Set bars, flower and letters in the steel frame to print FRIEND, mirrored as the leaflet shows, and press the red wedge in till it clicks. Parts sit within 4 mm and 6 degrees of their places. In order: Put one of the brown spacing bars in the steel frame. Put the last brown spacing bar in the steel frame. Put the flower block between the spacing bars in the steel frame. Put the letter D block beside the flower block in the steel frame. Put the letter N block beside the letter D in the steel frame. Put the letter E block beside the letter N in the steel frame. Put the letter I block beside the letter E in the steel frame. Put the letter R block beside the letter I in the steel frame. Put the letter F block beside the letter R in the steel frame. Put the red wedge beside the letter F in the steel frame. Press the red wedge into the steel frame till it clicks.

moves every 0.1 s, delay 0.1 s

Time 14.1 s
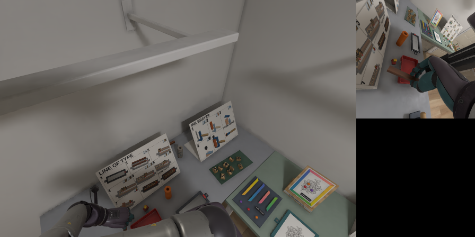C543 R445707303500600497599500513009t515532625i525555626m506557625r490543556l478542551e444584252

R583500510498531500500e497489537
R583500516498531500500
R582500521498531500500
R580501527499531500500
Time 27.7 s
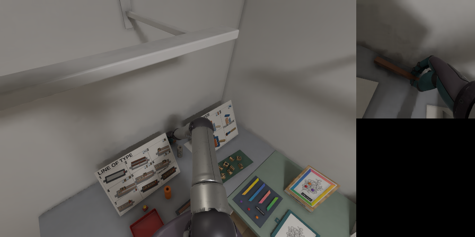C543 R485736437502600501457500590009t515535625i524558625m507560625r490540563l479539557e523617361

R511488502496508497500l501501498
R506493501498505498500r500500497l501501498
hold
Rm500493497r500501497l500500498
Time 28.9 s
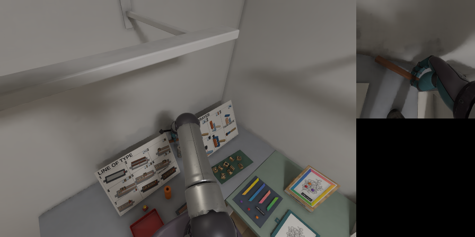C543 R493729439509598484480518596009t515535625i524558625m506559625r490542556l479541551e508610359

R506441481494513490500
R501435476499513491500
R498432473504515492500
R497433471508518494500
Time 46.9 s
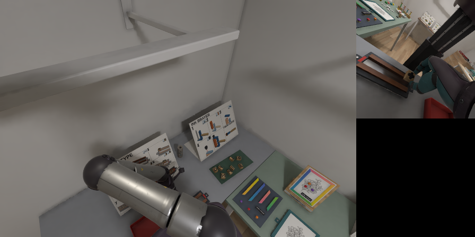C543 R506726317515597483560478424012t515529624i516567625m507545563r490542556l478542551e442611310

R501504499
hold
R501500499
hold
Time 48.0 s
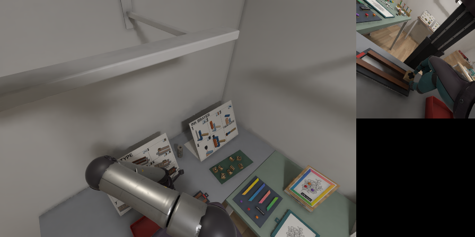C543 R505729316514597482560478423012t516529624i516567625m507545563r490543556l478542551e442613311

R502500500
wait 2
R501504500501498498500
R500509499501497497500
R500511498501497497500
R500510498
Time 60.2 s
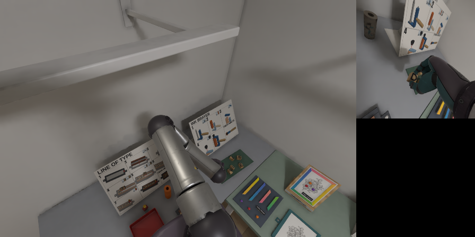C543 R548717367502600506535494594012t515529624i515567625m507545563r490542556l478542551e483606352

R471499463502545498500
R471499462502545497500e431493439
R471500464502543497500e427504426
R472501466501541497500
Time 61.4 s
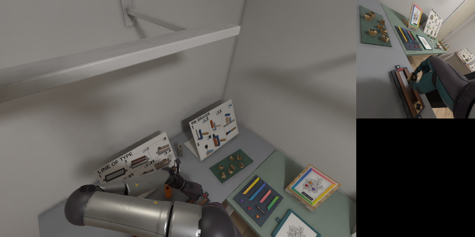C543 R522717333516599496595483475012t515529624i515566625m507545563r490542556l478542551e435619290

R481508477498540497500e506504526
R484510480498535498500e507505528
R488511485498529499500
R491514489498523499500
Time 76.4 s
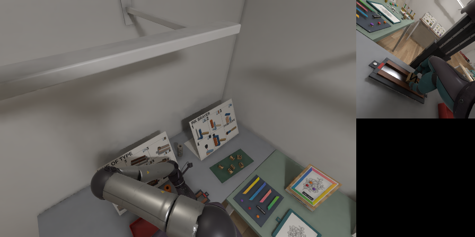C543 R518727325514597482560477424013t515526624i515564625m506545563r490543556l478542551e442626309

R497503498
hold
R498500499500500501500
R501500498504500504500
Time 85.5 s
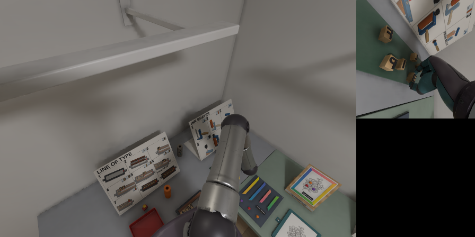C543 R603733389545589513472500596013t515527624i515566626m507544574r490540566l479539559e553607354

R499494499t501515496i502486496m500500497r500500497l501501497
R499489499m500500497
R500483499m500500497r500500497l500500498
R500479498m500500497r500500497l500500498
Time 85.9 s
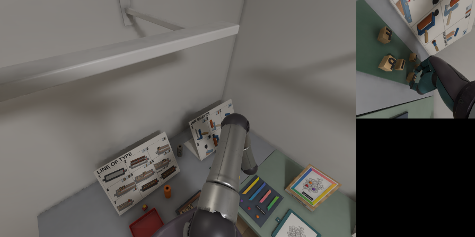C543 R603732389545589513472500596012t515528624i515566625m507544569r490540562l479540555e553605354

R500476499
R499480499m500500497r500501497l500501498
R499487499
Rm500500497r500501498l500501498
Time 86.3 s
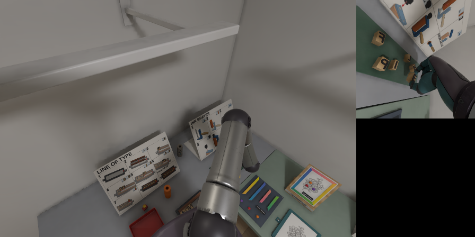C543 R603725389545588513472500596012t515528624i515566625m507544566r490540559l479540553e552599353

hold
hold
R498493497501497500500m500501499r500501499l500501499
R496487495501494500500
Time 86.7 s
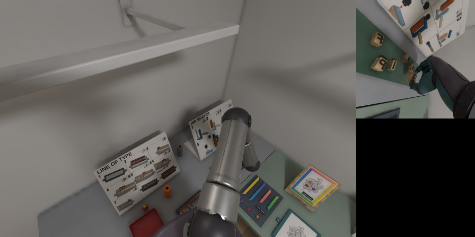C543 R603724389545589513472500596012t515528624i515566625m507544563r490541557l478541551e551598353

R492483492501488500500
R488484488501482500500
R484486484501475501500
R480488481502469501500
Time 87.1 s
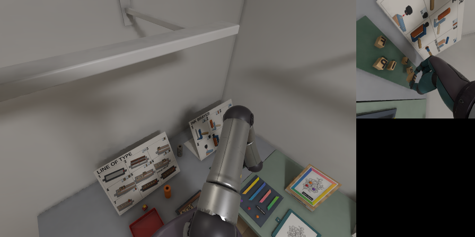C543 R601719387543588519461499592012t515528624i515566625m507545563r490542556l478542551e552594351

R475489478502463502500
R471491475502459502500
R469493472502456503500
R467495471501455503500
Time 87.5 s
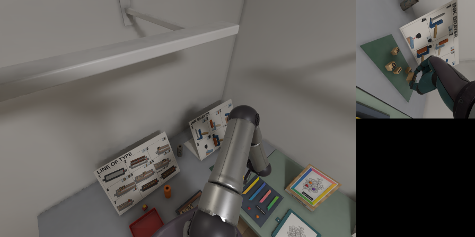C543 R593715381531588536428497569012t515528624i515566625m507545563r490542556l478542551e556593350

R467496471501455503500
R466498471500455504500
R465499470500455504500
R464500470500455504500
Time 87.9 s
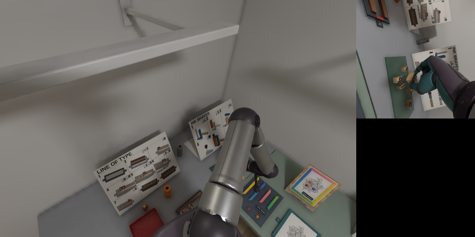C543 R581714372506588547403494524012t515528624i515566625m507545563r490542556l478542551e557596350

R463500470500455503500
R462500471499455503500
R462500472499455503500
R461500472498455503500
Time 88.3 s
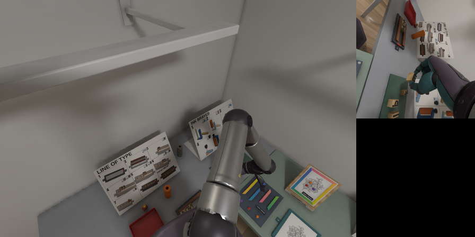C543 R567714362479588543404491472012t515528624i515566625m507545563r490542556l478542551e551600353

R461500473498455503500
R461500474498455502500
R462500474497455502500
R462501474497455501500
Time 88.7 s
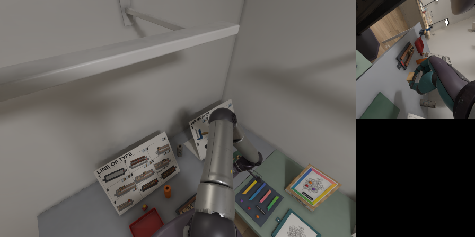C543 R554714352458587524431487428012t515528624i515566625m507545563r490542556l478542551e539602358

R463502475497455501500
R462503476497455501500
R463504477497455500500
R463505477497455500500
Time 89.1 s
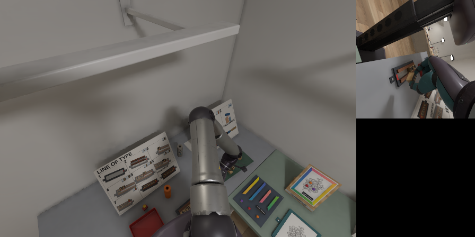C543 R541714343451587497477484404012t515528624i515566625m507545563r490542556l478542551e519602360

R464506479497456500500
R466508480497459499500
R471510483497464499500e434510478
R476513485498469499500e436517475
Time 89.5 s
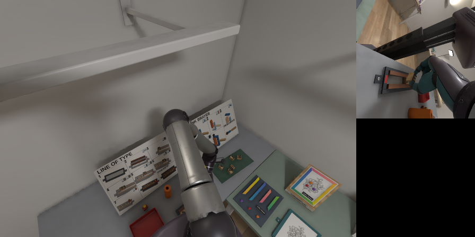C543 R528717334462587468533480408012t515528624i515566625m507545563r490542556l478542551e489604354

R482515489498475499500e449520478
R487516492499481499500e462518482
R493517495500489499500
R497516497500494500500
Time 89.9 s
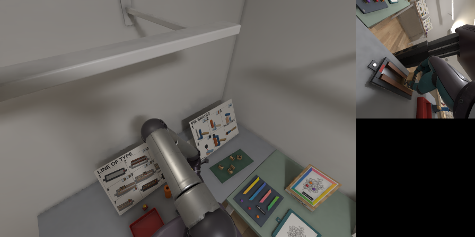C543 R523721330473586457556478420012t515528624i515566625m507545563r490542556l478542551e476609348

R500511499
hold
hold
hold
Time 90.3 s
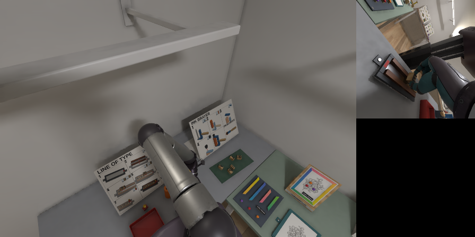C543 R522726329475586455560478423012t515528624i515566625m507545563r490542556l478542551e474613347

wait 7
R501500500
hold
hold
R502504500500499499500e496508498
R502508500500498498500e492513495
R501510500e490517494
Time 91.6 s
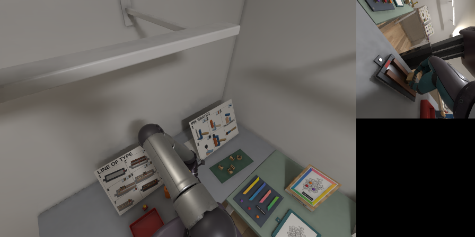C543 R522727330476586455560477424012t515528624i515566625m507545563r490542556l478542551e474614347

R500509499e491515495
R498505498e493509496
R497504497e495505496
R496501498
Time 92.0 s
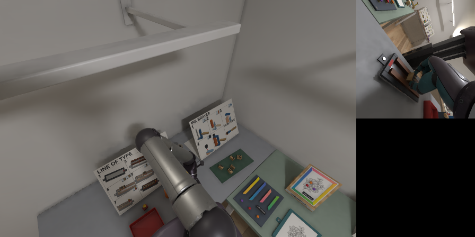C543 R522729329478586455561476424012t515528624i515566625m507545563r490542556l478542551e471617345

R497499498501500501500
R500499498505500504500
R502501496509500507500
R504504495513500510500
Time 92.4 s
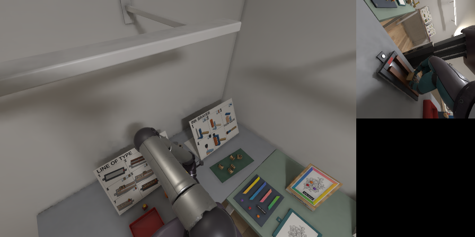C543 R521728329476587457562480424012t515528624i515566625m507545563r490542556l478542551e470616345

R505506495514500511500t501513497r500501499
R504505496511500508500
R503504498t501510498i501489497r500501500
Rt500504499i500496499r500500501
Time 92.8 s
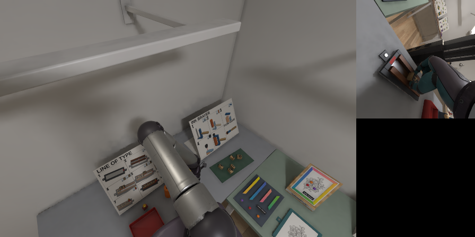C543 R522730328466589470563498422012t515528624i515566625m507545563r490543556l478542551e474609347

Rt500499500i500501500r500499501
R500500499t500497500i500503500r500499500
Rt501495500i501505500
Rt501493500i500505500m500499505r500499504l501498502
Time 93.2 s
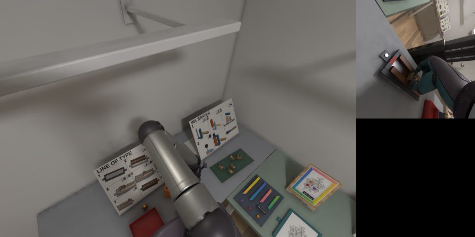C543 R522730328466589471563499422015t514527624i515569625m507545563r490542556l478542551e475609347

Rt501493500m500499506l501498505
Rm500500506
Rt501496500m499500506r500499506l500499503
R501498500t500500501m499500505l500499504
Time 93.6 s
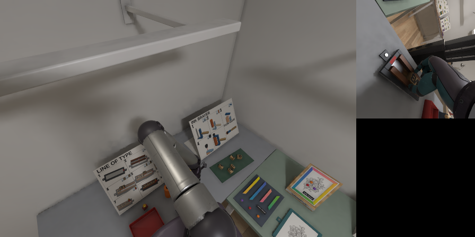C543 R522730328466589471563499422024t515520624i515573625m507544569r490541560l479540555e474609347

R501496500t500502500m500499504
Ri500499500m500500502r500500502l500500503
Ri500499500
Rm500500501
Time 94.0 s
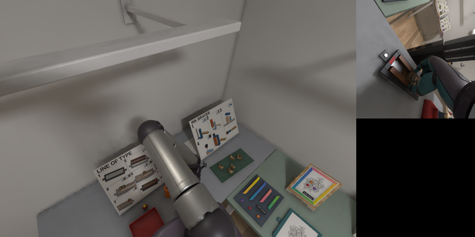C543 R522729328466589471563499422022t515521624i515573625m506543573r491540565l479539559e474608347

Rl500500501
hold
R501498499
R501491499
R502483500t500497500i500502500
R506472505501500499500
R514466511502501498500
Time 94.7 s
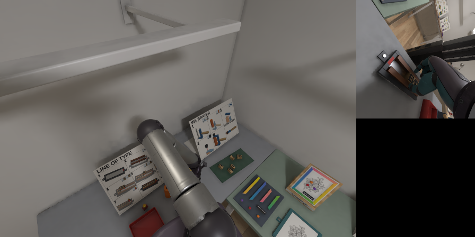C543 R522726328466589471563499422023t515520624i515574625m506543574r491540566l479539560e474604346

R528467523504501496500
R542472533506502493500
R553481543507502492500
R558489548508503491500
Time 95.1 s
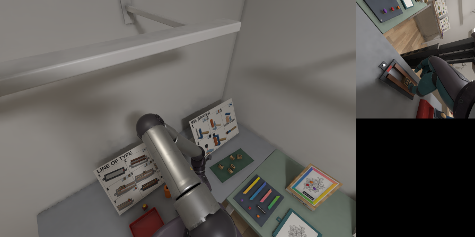C543 R532715337470592476561499421025t515519624i515575625m506543574r491540566l479539560e477599347

R560495549507503491500
R560498549507503491500
R561498548507502491500
R560499549507502491500
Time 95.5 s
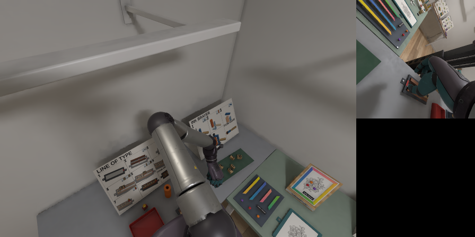C543 R552713354479597485558499419025t515519624i515575625m506543574r491540566l479539560e488604353

R560500549507502490500e530530514
R559502548507503490500
R556505546507502490500e532536511
R552510543507502491500
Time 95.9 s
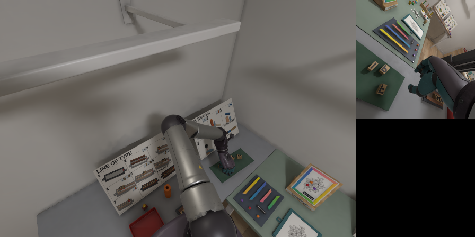C543 R570714369489599491556499417025t515519624i515575625m506543574r491540566l479539560e496612357

R542518535506502492500
R531523526506502494500
R518524515504501496500
R508520506
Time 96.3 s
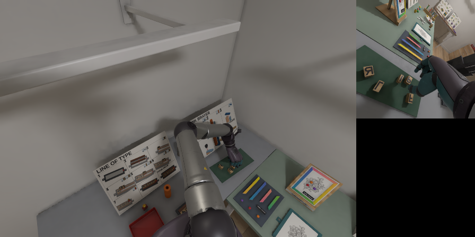C543 R586719383498600498554499416025t515519624i515575625m506543574r491540566l479539560e508623360

R502512501
hold
hold
hold
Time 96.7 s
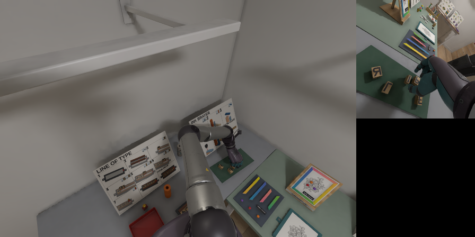C543 R588724385500600500554500416025t515519624i515575625m506543574r491540566l479539560e511628360

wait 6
R499499498
hold
hold
R500499499
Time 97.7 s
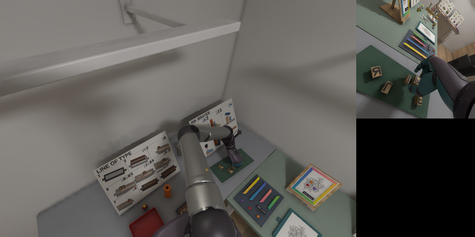C543 R588724385500600500554500416025t515519624i515575625m506543574r491540566l479539560e511627360

hold
R501500499
R501507499
R501514499500499500500
R501517499
R500516500
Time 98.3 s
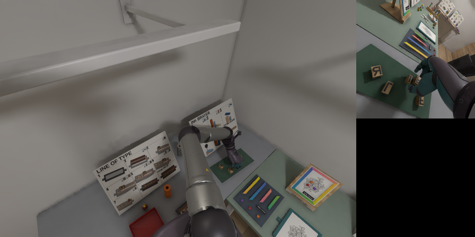C543 R588727385500600500554500416025t515519624i515575625m506543574r491540566l479539560e511629360

R500512499
R500508499
R500503499
hold
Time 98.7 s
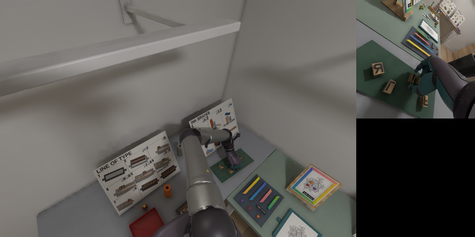C543 R589731385500600500555500416025t515519624i515575625m506543574r491540566l479539560e513632359

hold
Rt500505500i500495500
R500500499
Ri500495500
Rt500504500i500495500
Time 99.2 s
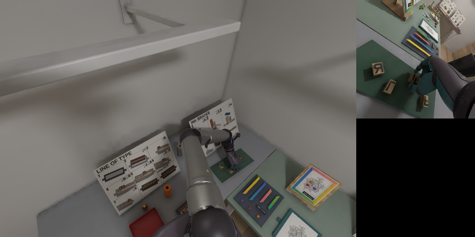C543 R588731385500600500555500416020t515523624i515571625m506543574r491540566l479539560e513633359

Ri500495500
Rt500503500i500495500
Rt500503500i500494500
Rt500499500i500499499
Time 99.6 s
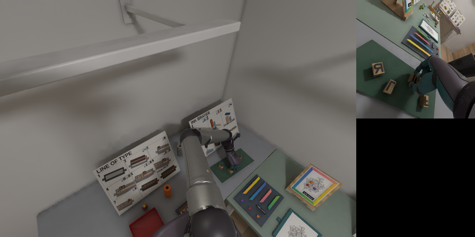C543 R589731385500600500555500416015t515525624i515566626m506543574r491540566l479539560e513633359

Rt500504499i501494498m500500499l500500499
Rt501510498i502490497m500500497r500500497l501500497
Rt501515496i502487496
Rm500500497
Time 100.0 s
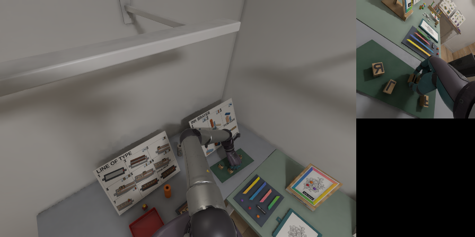C543 R589731385500600500555500416013t515525624i516564625m506544572r491540564l479539558e513633359

R500497499m500500497r500500497l501500497
R500494499i501487497m500500497
R500489499t501513497m500500497r499500497
R499484499i502487496m500500497r499500497l500500498
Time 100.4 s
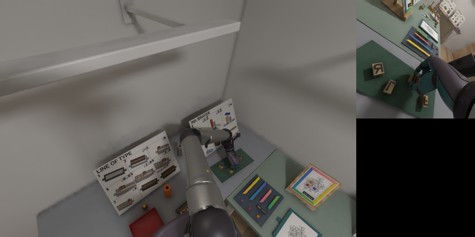C543 R589730385500600500555500416012t515527624i515565625m507544569r491540561l480539555e513632359

R499479499
R500477499m500500497r500501497l500501498
R500480499
hold
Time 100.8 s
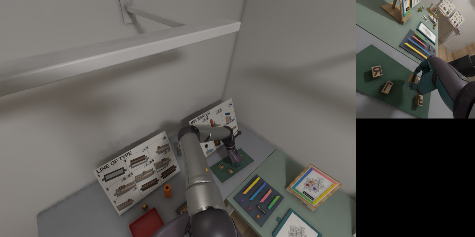C543 R589723385500600500555500416013t515526624i516564625m507544565r490540558l479540552e510627360

R500495499m500501498r500501499l500501499
hold
hold
R496490495t502514497r500501499l500501499
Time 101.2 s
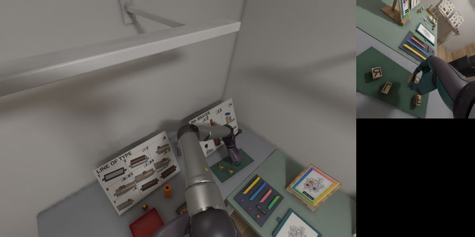C543 R589722385500600500555500416013t515526624i516564625m507545563r490541557l479541552e510626360

R490482491499499499500
R477477481498499498500
R465480472497498497500r499502499
R453486461496498497500
